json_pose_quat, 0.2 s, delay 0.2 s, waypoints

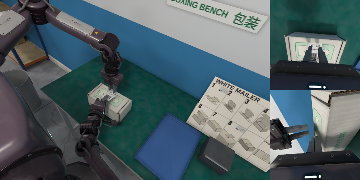R 437 104 108, 82 52 -23, -24 -5 -97, 1. L 500 116 129, 0 0 -100, 15 -99 0, 20. Base. Camera 137 -300 732, 55 40 -74, 66 -74 9
{"right": {"position": [0.437, 0.104, 0.108], "rotation": [0.554, -0.670, 0.408, -0.278], "gripper": 0.001}, "left": {"position": [0.500, 0.116, 0.129], "rotation": [0.002, 0.997, 0.075, 0.000], "gripper": 0.020}, "base": [0.000, 0.000, 0.000]}

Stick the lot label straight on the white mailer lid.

{"right": {"position": [0.437, 0.104, 0.106], "rotation": [0.552, -0.671, 0.410, -0.276], "gripper": 0.005}, "left": {"position": [0.500, 0.116, 0.104], "rotation": [0.000, 0.997, 0.072, -0.002], "gripper": 0.021}, "base": [0.000, 0.000, 0.001]}
